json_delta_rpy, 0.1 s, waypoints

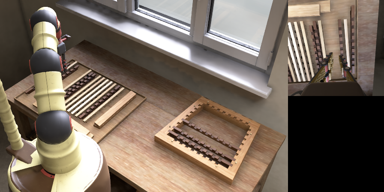R 539 547 109, 0 -2 -100, 7 100 -2, 20. Base. Camera -485 -761 1388, 59 43 -68, 58 -81 0

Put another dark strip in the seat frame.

{"arm": {"position": {"x": -2.3, "y": 25.9, "z": -19.4}, "rotation": {"roll": 0.4, "pitch": -0.1, "yaw": 0.6}}, "base": {"forward": -0.1, "left": 0.5, "turn_left": 0.0}}
